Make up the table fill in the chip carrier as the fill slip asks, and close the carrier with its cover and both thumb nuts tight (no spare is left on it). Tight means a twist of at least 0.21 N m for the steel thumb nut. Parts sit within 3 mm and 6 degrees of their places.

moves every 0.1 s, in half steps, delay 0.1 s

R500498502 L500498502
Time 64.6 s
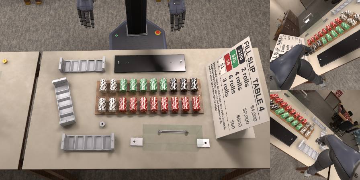C565 R437757475500600500504500400096t515488623i521606624m504606625r487607622l472604602e427774534 L537766472500600500496500600096t515512623i521394624m504394625r487393622l472396602e545777541

E502510
E506533
E511559
E514572
E512562
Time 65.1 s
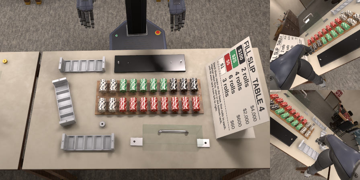C565 R436757475500600500504500400096t515488623i521606624m504606625r487607622l472604602e427774534 L537765472500600500496500600096t515512623i521394624m504394625r487393622l472396602e545777541

hold
hold
hold
hold
hold
hold
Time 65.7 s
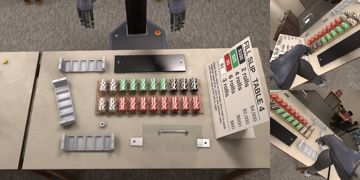C565 R436757475500600500504500400096t515488623i521606624m504606625r487607622l472604602e427774534 L537765472500600500496500600096t515512623i521394624m504394625r487393622l472396602e545777541

hold
B502500500
B507501499
B515502498
L502502498 B523503497
B531504496
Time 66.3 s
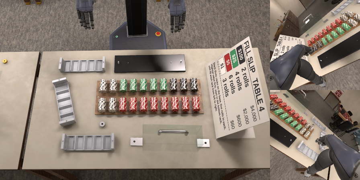C565 R437757470500600500503500400096t515488623i521606624m504606625r487607622l472604602e428774528 L537765466500600500496500600096t515512623i521394624m504394625r487393622l472396602e545777535

R502502496 B539505495
B545506495
B549506495
B552507494
B554507493
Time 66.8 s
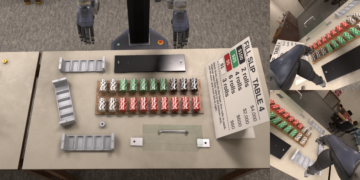C565 R438757445500600500501500400096t515488623i521606624m504606625r487607622l472604602e431774505 L539766440500600500498500600096t515512623i521394624m504394625r487393622l472396602e548777509

B555507493
B555507493
B553507493
B550506494
B546506495
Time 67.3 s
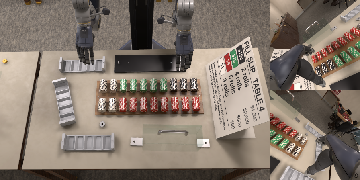C565 R440758417500600500499500400096t515488623i521606624m504606625r487607622l472604602e433774477 L540766409500600500501500600096t515512623i521394624m504394625r487393622l472396602e551777478

B541505495
B535504496
B527503497
B519503498
B511502498
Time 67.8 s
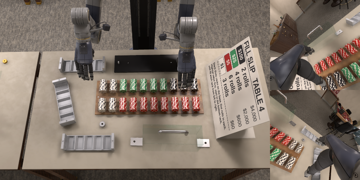C565 R440758400500600500497500400096t515488623i521606624m504606625r487607622l472604602e434774461 L540766391500600500502500600096t515512623i521394624m504394625r487393622l472396602e552777460

hold
hold
hold
hold
hold
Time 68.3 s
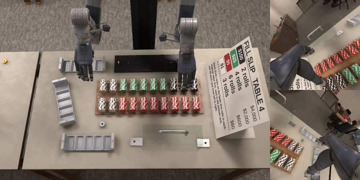C565 R440757401500600500497500400096t515488623i521606624m504606625r487607622l472604602e434774460 L540765391500600500503500600096t515512623i521394624m504394625r487393622l472396602e552777459

hold
hold
hold
hold
hold
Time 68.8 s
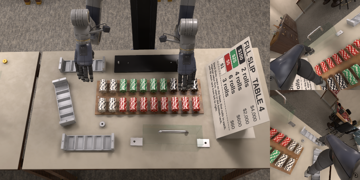C565 R440757400500600500497500400096t515488623i521606624m504606625r487607622l472604602e434774460 L540765390500600500503500600096t515512623i521394624m504394625r487393622l472396602e552777459

Ri501500500m501500500r500484501l500495502
Ri502500500r500456492l502471507
Rm502500500r502438465l506442491
Ri502500500r503452448l507441463
Rr503477457l505466455
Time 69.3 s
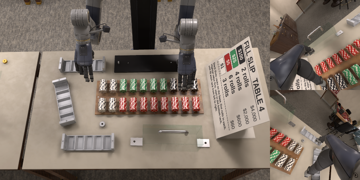C565 R440757400500600500497500400096t515488623i523605624m506606625r489544590l477547595e434774460 L540766390500600500503500600096t515512623i521394624m504394625r487393622l472396602e552777459

Rr501496479l501493468
Rl500501487
Rr500501496l501500495
Rl500500497
Rr500500498l500500498 Li501500500r500516501l500505502
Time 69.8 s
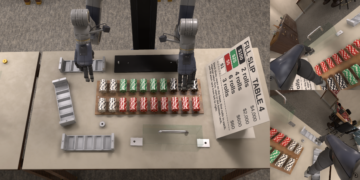C565 R440757400500600500497500400096t515488623i524605624m506606625r490540567l479539560e434774460 L540766390500600500503500600096t515512623i521394624m504394625r487393622l472396602e552777459

Rr500500499 Li502500500m501500500r500543492l502529507
Lm502500500r502562465l506558491
Li502500500r503549448l507559464
Lr503523457l505534455
Lr501504479l501508466
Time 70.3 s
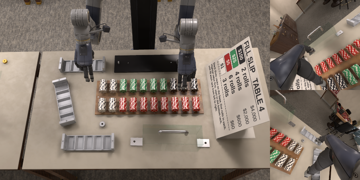C565 R440757400500600500497500400096t515488623i524605624m506606625r490540566l479539560e434774460 L540766390500600500503500600096t515512623i524395624m506394625r490460574l479462574e552777459

Ll500500488
Lr500500496l501500495
R496506508 L506502508
R492514516 L510506516r500500498
R487526528 L519508528r500500499
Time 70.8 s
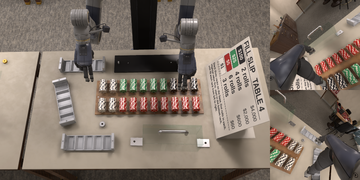C565 R439759401500600500497500400096t515488623i524605624m506606625r490540566l479539560e435775462 L541766392500600500503500600096t515512623i524395624m506394625r490460567l479461560e552778461

R481536538 L527510537
R475544547 L533516547
R471550555 L535518553
R469554557 L537518555
R469554557 L539520555
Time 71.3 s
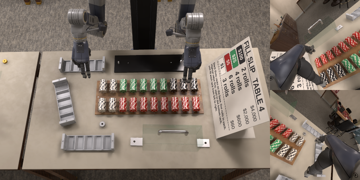C565 R432772414500600500497500400096t515488623i524605624m506606625r490540566l479539560e442783482 L550771404500600500502500600096t515512623i524395624m506394625r490460567l479461560e555782474

R469554557 L537522553
R469556557 L537522555
R469556557 L537520555
R469558557 L535520555
R469556555 L535520555
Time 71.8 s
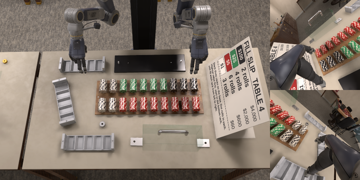C565 R423787429500600500497500400096t515488623i524605624m506606625r490540566l479539560e458783503 L560777419500600500503500600096t515512623i524395624m506394625r490460567l479461560e554784492

R471554555 L537520553
R473548549 L533518547
R477540541 L527516539
R485530528 L519512528
R490518518 L512506518
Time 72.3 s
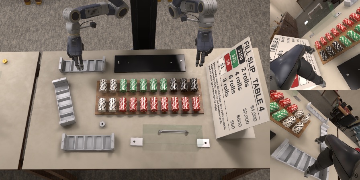C565 R417799441500600500497500400096t515488623i524605624m506606625r490540566l479539560e468780510 L568781430500600500503500600096t515512623i524395624m506394625r490460567l479461560e550782507

R496508510 L506502510
hold
hold
R500506502500498500500t500502501i500496501m500498500
R498516504t500505501i500494501m500495500
R498528508t500504501
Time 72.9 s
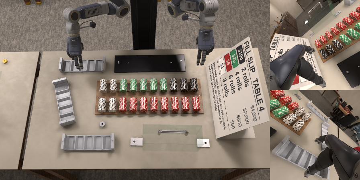C565 R416802442500600500498500400096t515489623i524603625m506605625r490540566l479539560e470780511 L569782431500600500503500600096t515512623i524395624m506394625r490460567l479461560e549782508

R498536510t500504501m500495500
R498540510500498502500t500507501i500497500m500498500r500500499
R498544508t500502500i499500500m500498500r499500500
R500542504i500501500
R500534504
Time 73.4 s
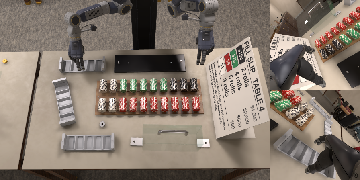C565 R416812444499600500499500400088t515496625i523598625m506600625r490540566l479539559e473778514 L569782431500600500503500600096t515512623i524395624m506394625r490460567l479461560e549782508

R500522502
R498514500r501500500
R500506500
hold
hold
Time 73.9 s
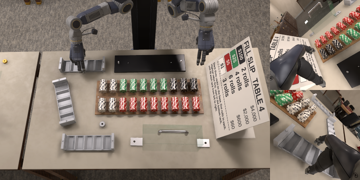C565 R416817444499600500499500400090t515495624i524600625m506599625r490540566l479539559e474777515 L569782431500600500503500600096t515512623i524395624m506394625r490460567l479461560e549782508

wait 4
R500500502
R500502502
R500504502
R500506502
R500506502
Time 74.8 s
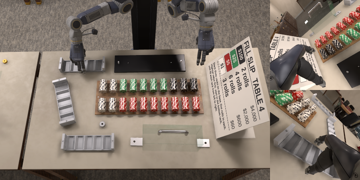C565 R416818444499600500499500400090t515495624i524600625m506599625r491540566l479539559e474777515 L569782431500600500503500600096t515512623i524395624m506394625r490460567l479461560e549782508

R500504502
R500504502
R500506502
R500506502
R500506502
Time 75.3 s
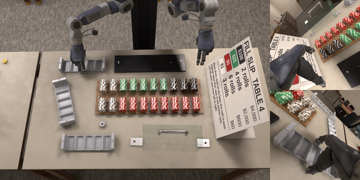C565 R416820444499600500499500400090t515495624i524600625m506599625r491540566l479539559e474777515 L569782431500600500503500600096t515512623i524395624m506394625r490460567l479461560e549782508

R500506502498502498500
R500506502
R500506502500500500500
R500506502
R500504500
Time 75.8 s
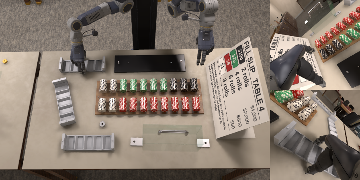C565 R416821444500600500499500400090t515495624i524600625m506599625r491540566l479539559e474777515 L569782431500600500503500600096t515512623i524395624m506394625r490460567l479461560e549782508

R500504502
R500504502
R500500502
hold
Rm501501500
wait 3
R500498502t500506500i500495500m500495500
R500496502
Ri500495500m500494500
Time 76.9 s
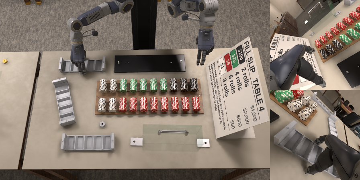C565 R416821444500600500499500400085t515497624i524597626m507597625r491540566l479539559e474777515 L569782431500600500503500600096t515512623i524395624m506394625r490460567l479461560e549782508

Rt500505500i500502500m500495500
Rt499506500m500495500
Rm499500500
Rt500505500m500501500
Rt500506500i500497500m500496500
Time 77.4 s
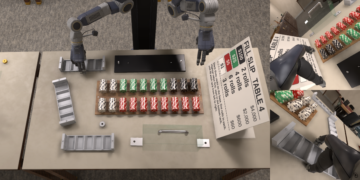C565 R416821444500600500499500400076t515504624i524598625m506593625r491540566l479539559e474777515 L569782431500600500503500600096t515512623i524395624m506394625r490460567l479461560e549782508

R500498500t501518499i499490501m500489499r500500497l500500498
Rt502529497i499485502m500483499l501500497
Rt502532496i499486501m499482498
Rt502533495i499485501m499480498r500500497l501501497
Ri499486500
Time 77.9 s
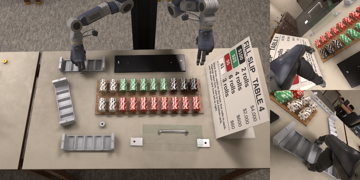C565 R416821444500600500499500400069t515508625i523592626m506592625r491540563l479539557e474777515 L569782431500600500503500600096t515512623i524395624m506394625r490460567l479461560e549782508

Rr500500497l500500498
Rr499500497l500500498
hold
Rt501533494i500486500r500501497l500501498
Re492498510
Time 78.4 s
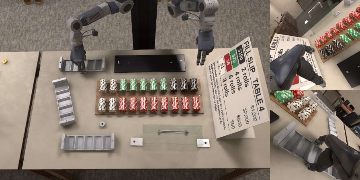C565 R416821444500600500499500400069t515508625i523592626m506592625r490540559l479540553e474777515 L569782431500600500503500600096t515512623i524395624m506394625r490460567l479461560e549782508

Re485498522
Rr499501499l500501499e483498526
Re481496526
Re481496526
Rm500480497r500501499l500501499e479496527
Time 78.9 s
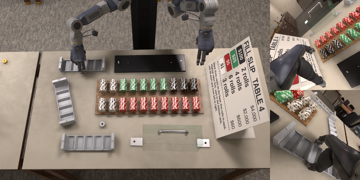C565 R416821444500600500499500400069t515508625i523592626m506592625r490541557l478541552e469776522 L569781431500600500503500600096t515512623i524395624m506394625r490460567l479461560e549782508

Re477494527
R500492502
R500484502
R500470502
R500456500
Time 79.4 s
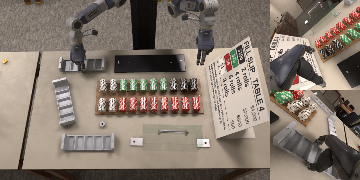C565 R416819445500600500499500400069t515508625i524592626m506592625r490542556l478542551e466776525 L569781431500600500503500600096t515512623i524395624m506394625r490460567l479461560e549782508

R508444500
R518438502
R542452503
R568476502e503470558
R582490502
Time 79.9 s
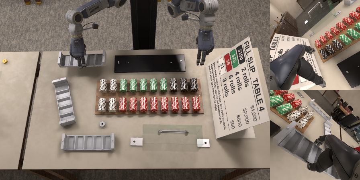C565 R422806444500600500498500400069t515508625i524592626m506592625r490542556l478542551e467773530 L569782431500600500503500600096t515512623i524395624m506394625r490460567l479461560e549782508

R586496504
R586498502
R586500500
R584500502
R586498502
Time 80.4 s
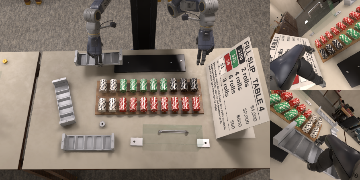C565 R446805445500600500499500400069t515508625i524592626m506592625r490542556l478542551e470762544 L569782431500600500503500600096t515512623i524395624m506394625r490460567l479461560e549782508

R586496502500502498500e513470524
R584498502e504476520
R584498502e492486516
R584498502e496492510
R582498502e500496504
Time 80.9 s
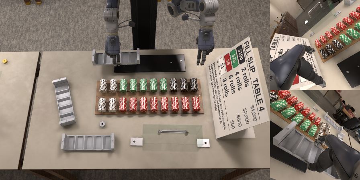C565 R469805445500600500497500400069t515508625i524592626m506592625r490542556l478542551e471756548 L569782431500600500503500600096t515512623i524395624m506394625r490460567l479461560e549782508

R582498502e492508496
R584498502e486520490
R584498502e494520484
R584498502e504518480
R584498502e499528472
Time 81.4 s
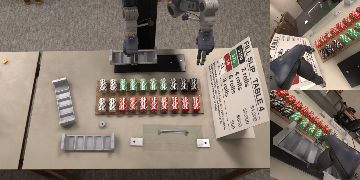C565 R493805445500600500497500400069t515508625i524592626m506592625r490542556l478542551e470760545 L569781431500600500502500600096t515512623i524395624m506394625r490460567l479461560e549782508

R574506504e497530470
R560518503e499526472
R540530501e500518480
R518536500
R506528500
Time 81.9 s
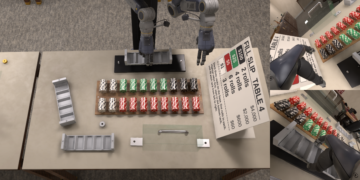C565 R509810445500600500498500400069t515508625i524592626m506592625r490542556l478542551e470766539 L569782431500600500503500600096t515512623i524395624m506394625r490460567l479461560e549782508

R500516502
R498508502
hold
hold
hold
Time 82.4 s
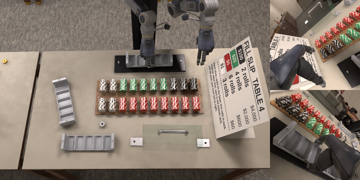C565 R510814445500600500498500400069t515508625i524592626m506592625r490542556l478542551e469766539 L569782431500600500503500600096t515512623i524395624m506394625r490460567l479461560e549782508

hold
Rt500532494r500501499
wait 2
R498500500498500502500
R498502500
R502504500500500502500
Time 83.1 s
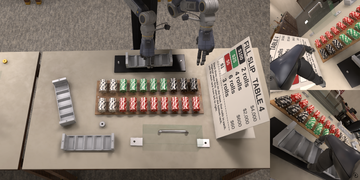C565 R509814445499600499498499400069t514508624i524592626m506592625r490543555l478542551e469767539 L569782431500600500503500600096t515512623i524395624m506394625r490460567l479461560e549782508

R502506500500500504500
R502508498500500504500
R502508498t503533495
R500504500500500502500
R500502502
